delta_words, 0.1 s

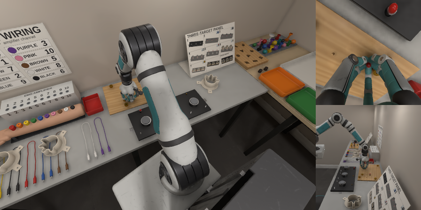R -174 788 632, 0 100 0, -100 0 -2, 10, tips 0 -13 146, 12 -4 146, 8 10 146, -8 11 146, -12 -4 146. Base. Head -37 54. Camera 816, 0 81 59, 100 0 0

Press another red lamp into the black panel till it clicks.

R right 0 close 10t500514491i481506488m487483486r512484487l518506488 B500500500 E501499
